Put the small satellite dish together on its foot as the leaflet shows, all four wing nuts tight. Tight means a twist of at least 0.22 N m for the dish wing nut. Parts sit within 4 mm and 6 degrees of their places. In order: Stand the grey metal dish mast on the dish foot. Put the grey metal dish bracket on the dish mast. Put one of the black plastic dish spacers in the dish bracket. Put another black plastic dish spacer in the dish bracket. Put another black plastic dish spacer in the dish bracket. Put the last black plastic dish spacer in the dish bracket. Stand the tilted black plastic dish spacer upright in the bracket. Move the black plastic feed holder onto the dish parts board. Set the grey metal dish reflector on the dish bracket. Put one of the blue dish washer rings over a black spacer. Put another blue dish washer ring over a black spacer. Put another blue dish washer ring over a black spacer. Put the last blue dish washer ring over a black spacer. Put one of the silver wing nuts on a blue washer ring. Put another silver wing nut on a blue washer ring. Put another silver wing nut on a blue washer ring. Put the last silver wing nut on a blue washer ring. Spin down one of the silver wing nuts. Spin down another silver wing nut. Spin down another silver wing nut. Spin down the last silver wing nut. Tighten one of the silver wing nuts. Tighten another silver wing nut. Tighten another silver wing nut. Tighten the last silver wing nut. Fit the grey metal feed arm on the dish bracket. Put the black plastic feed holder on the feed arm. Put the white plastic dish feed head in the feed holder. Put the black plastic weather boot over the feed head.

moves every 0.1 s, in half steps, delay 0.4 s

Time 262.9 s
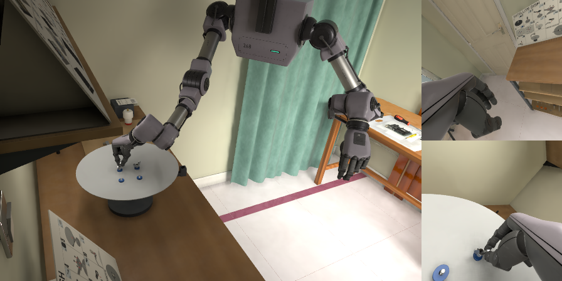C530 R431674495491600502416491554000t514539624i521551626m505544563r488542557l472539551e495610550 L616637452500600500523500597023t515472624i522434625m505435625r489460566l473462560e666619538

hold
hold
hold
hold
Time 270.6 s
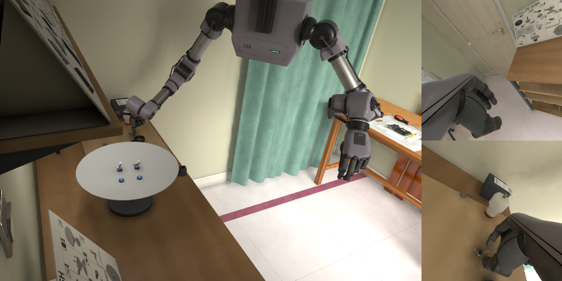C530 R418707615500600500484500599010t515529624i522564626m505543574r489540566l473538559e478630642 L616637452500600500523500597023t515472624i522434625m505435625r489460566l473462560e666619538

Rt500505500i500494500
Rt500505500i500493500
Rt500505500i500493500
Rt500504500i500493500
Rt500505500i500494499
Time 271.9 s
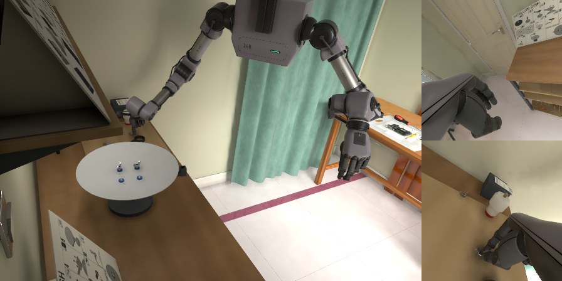C530 R418708615500600500484500599000t515538625i521551626m505543574r489540566l473538559e479630642 L616637452500600500523500597023t515472624i522434625m505435625r489460566l473462560e666619538

R500446489500494500500m500500497r500500497l500500498
R501428462498480499500m500500497l500501498
R507422430494464500500m500500497r500501497l500501498
R509426407492456499500
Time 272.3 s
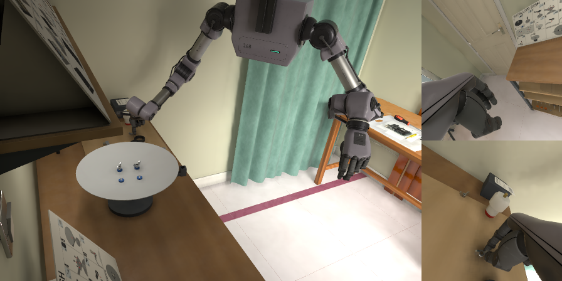C530 R418707615500600500484500599000t514539624i521550626m505544570r489540562l473538556e478630642 L616637452500600500523500597023t515472624i522434625m505435625r489460566l473462560e666619538

R511432397492454499500m500500497r500501498l500501498
R512440395494456500500
R511444391494456500500
R511450391496460500500t503509497m500501499r500501499l500501499
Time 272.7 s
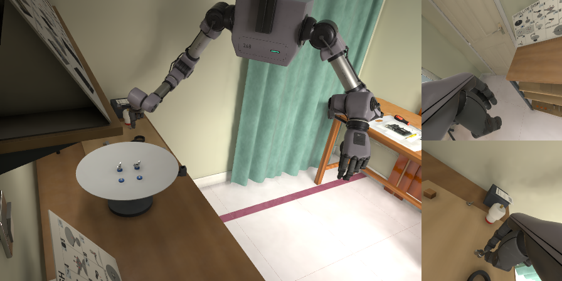C530 R419693606500600498470502595000t514539624i521550626m505544566r488541558l473538553e476627646 L616637452500600500523500597023t515472624i522434625m505435625r489460566l473462560e666619538

R510454388499460502500
R508458383501460503500
R506460381501460503500
R506462381500462504500
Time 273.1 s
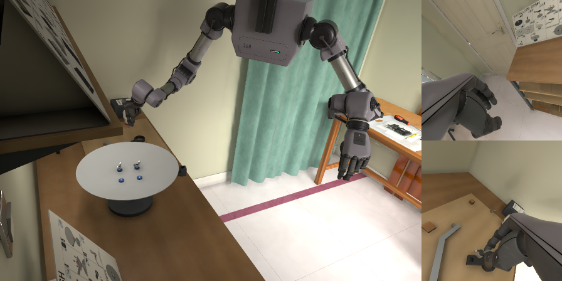C530 R421679584502600493440507580000t514539624i521550626m505544563r488542557l472539552e480632636 L616637452500600500523500597023t515472624i522434625m505435625r489460566l473462560e666619538

R506466381500462506500
R511472380502460507500
R513478381502458507500
R513484379500458506500
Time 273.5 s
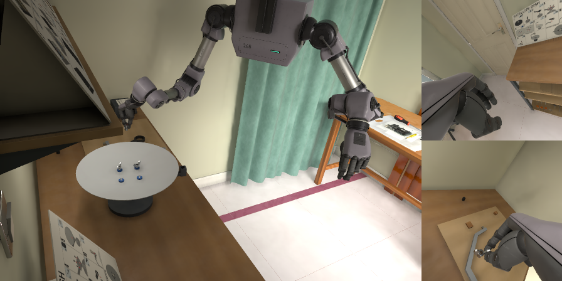C530 R422669559503600494419506558000t514539624i521550626m505545563r488543556l472540551e487638613 L616637452500600500523500597023t515472624i522434625m505435625r489460566l473462560e666619538

R516490378500456506500
R520494377499454508500
R522500378497454507500
R522506380498452506500
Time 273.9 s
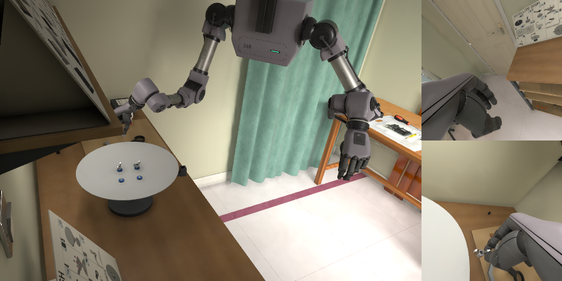C530 R424663533500600496405501532000t514539624i521550626m505545563r488543556l472540551e493636591 L616637452500600500523500597023t515472624i522434625m505435625r489460566l473462560e666619538

R520508379498450506500
R519516386497448507500
R516528401496450505500
R511540436497464503500
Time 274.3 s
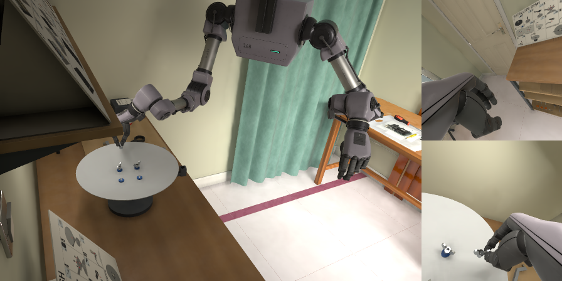C530 R428661506497600496400496498000t514539624i521550626m505545563r488543556l472540551e498631575 L616637452500600500523500597023t515472624i522434625m505435625r489460566l473462560e666619538

R504544472497482501500
R502532494
hold
hold
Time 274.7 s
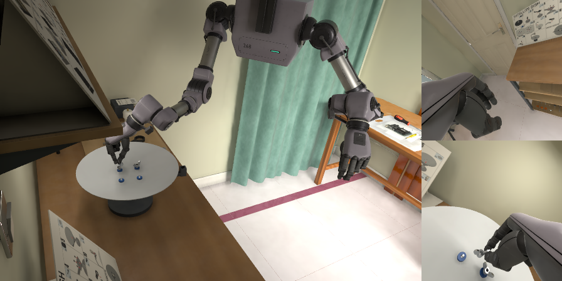C530 R431664481494600495408492461000t514539624i521550626m505545563r488543556l472540551e498624564 L616637452500600500523500597023t515472624i522434625m505435625r489460566l473462560e666619538

hold
hold
hold
R499502502
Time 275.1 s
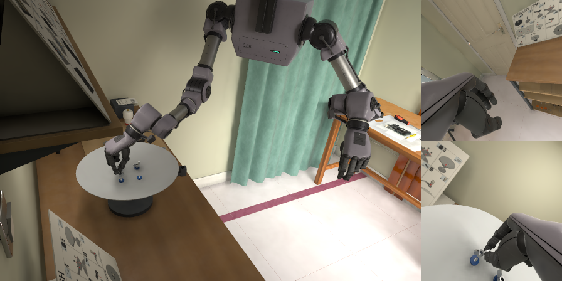C530 R432670477494600493412491454000t514539624i521550626m505545563r488543556l472540551e498622562 L616637452500600500523500597023t515472624i522434625m505435625r489460566l473462560e666619538

R501506503t504508497i499490496
R503508503
R503508503
R502508501
R500506500
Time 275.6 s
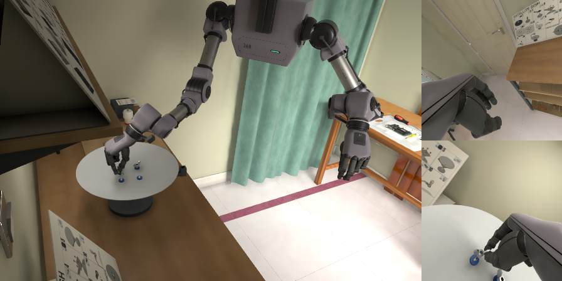C530 R432670477494600493412491454000t514539624i521550626m505545563r488543556l472540551e498623563 L616637452500600500523500597023t515472624i522434625m505435625r489460566l473462560e666619538

R498506499
R496508500
R496508500
R498506499
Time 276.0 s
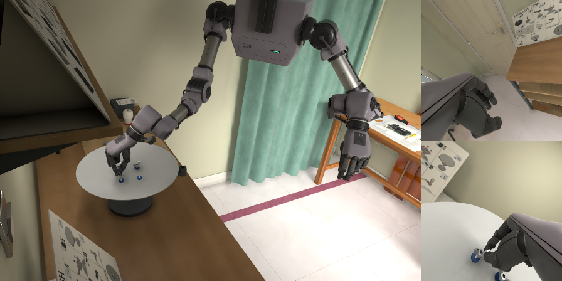C530 R432672478494600493412491454000t515538624i521550626m505545563r488543556l472540551e498623563 L616637452500600500523500597023t515472624i522434625m505435625r489460566l473462560e666619538

R503504499
hold
R502502501
hold
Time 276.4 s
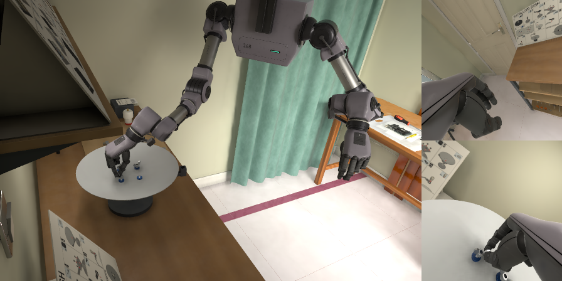C530 R432674478494600493412491454000t515538624i521550626m505545563r488543556l472540551e498623563 L616637452500600500523500597023t515472624i522434625m505435625r489460566l473462560e666619538

hold
Rt502505499i500495498
Rt500501500i500499500
Rt500499500i500501500
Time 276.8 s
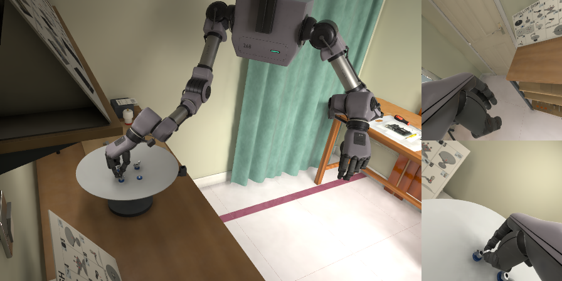C530 R432674478494600493412491454000t515538624i521550625m505545563r488543556l472540551e498623563 L616637452500600500523500597023t515472624i522434625m505435625r489460566l473462560e666619538

hold
Rt501499500i500501500
Ri500501500
Rt501495500i501505500
Rt500490500i501513499m500499505r500498504l500498504
Ri501511500m500498507r500497506l501498505
Rt500496500i501507500m500499509r500497507l501498506
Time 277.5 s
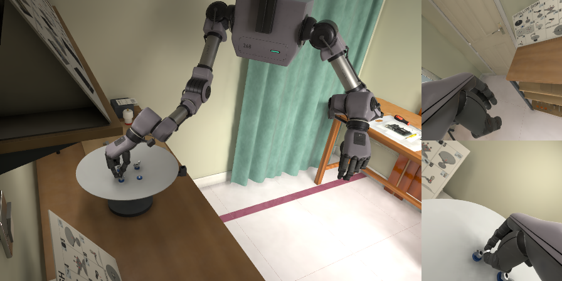C530 R432674478494600493412491454000t515536624i521552626m505545563r488543556l472540551e498623563 L616637452500600500523500597023t515472624i522434625m505435625r489460566l473462560e666619538

Rm500500506r500499506l500499505
Rt500502500m500501504
R498488506t500502500r500501503l500500502
R493460519m500500502
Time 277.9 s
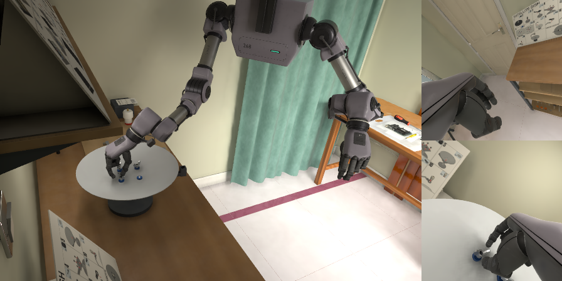C530 R432674478494600493412491454011t515527624i522563625m505543568r489540560l473538555e498623563 L616637452500600500523500597023t515472624i522434625m505435625r489460566l473462560e666619538

R484444548500500496500m500500501
R473450588499498491500
R471462617500498487500t500502499i500497499
R476462626501498481500t500500501i500500501
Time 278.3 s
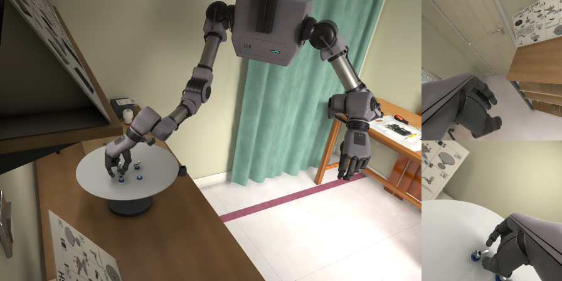C530 R431670480494600493412491454009t515529624i522563625m505543574r489540566l473537559e498624565 L616637452500600500523500597023t515472624i522434625m505435625r489460566l473462560e666619538

R485460620498498476500t500502500i500498500
R494460619499500470500t500506499i499494498m500500497r500500497l500500498
R500458624500500461500
R504458619502500454500t500502499i500499499m500500499r500500499l500500499
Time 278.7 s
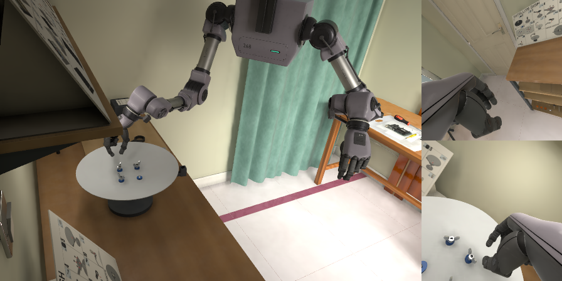C530 R427660502503600492411499454007t515530624i522562625m505543574r489540566l473537559e492633582 L616637452500600500524500597023t515472624i522434625m505435625r489460566l473462560e667619538

R512458611508502452500t500496501i500505502m500500502r500500502l500500501
R525458605512506451500t500494501i501507502l500500502
R540456603519512460500t500495501m500500502
R558454596525520479500
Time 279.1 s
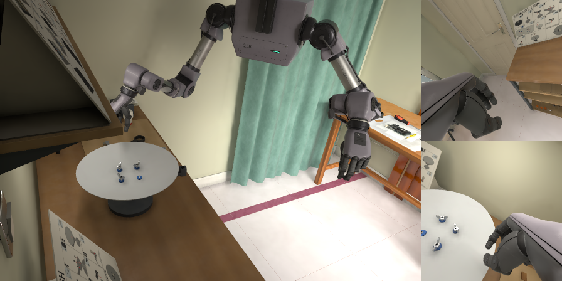C530 R428652528528595490414521453000t515535623i521557623m505543572r489540564l473537558e473632610 L616637452500600500524500597023t515472624i522434625m505435625r489460566l473462560e667619538

R564456597531526503500
R552470607534532530500
R525490614534534545500
R494514613535530539500
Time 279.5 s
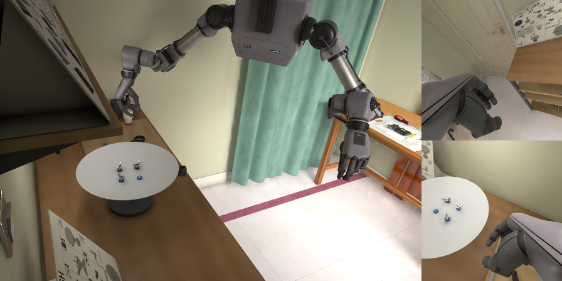C530 R435643547550586496419545462009t515530624i522563625m505543574r489540566l473537559e455615633 L616637452500600500524500597023t515472624i522434625m505435625r489460566l473462560e667619538

R475530612534528534500
R462536618529526541500
R472544609514526542500
R481552580490526537500e509432578
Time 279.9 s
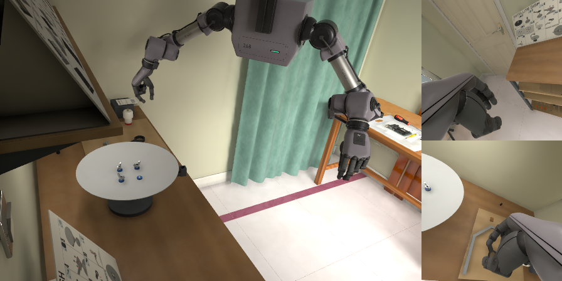C530 R444639570531595507405531492010t515529624i522564625m505543574r489540566l473537559e451604649 L616637452500600500523500597023t515472624i522434625m505435625r489460566l473462560e667619538

R479558556473524533500e530454569
R460574545480520520500e521472542
R435586542493518508500e503488514
R410580541501518503500e491494496
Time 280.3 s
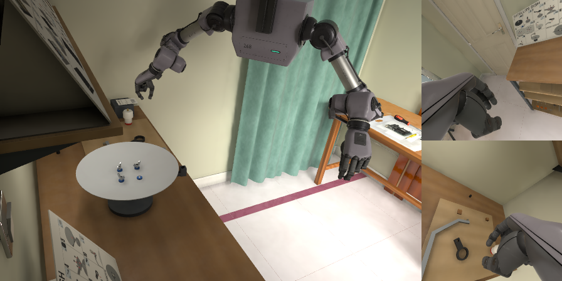C530 R437648593506598518401504514010t515529624i522564625m505543574r489540566l473537559e458602662 L617637452500600500523500597023t515472624i522434625m505435625r489460566l473462560e667619538

R406576546502520501500
R408568553502520501500
R412562559499520502500
R408554568499520502500
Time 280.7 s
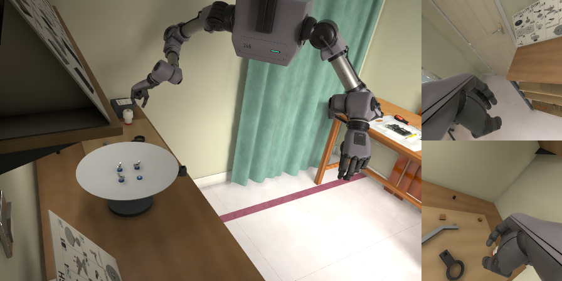C530 R426664602495600507405494529010t515529624i522564625m505543574r489540566l473537559e461594671 L616637452500600500523500597023t515472624i522434625m505435625r489460566l473462560e666619538

R410546575497522501500
R406542580496524500500
R407542583494526500500
R419548579492526499500
